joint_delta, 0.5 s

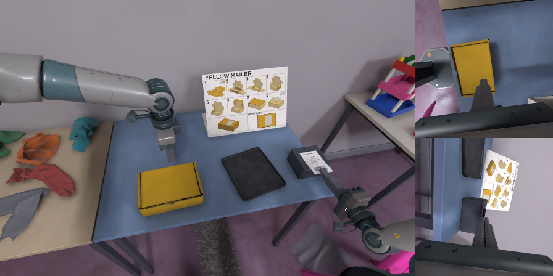R joints 44 79 -120 107 -74 -74 62, 458 -543 865, 99 -2 -14, 14 0 99, 0. L joints 99 14 -116 97 96 -65 -9, 581 13 955, 0 0 -100, 100 2 0, 0. Torso joints 788. Base. Camera 134 -20 1513, 67 -14 -73, -21 -98 0

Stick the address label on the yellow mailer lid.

R504534523642532499379499 L500500500499501500498500 B500500500
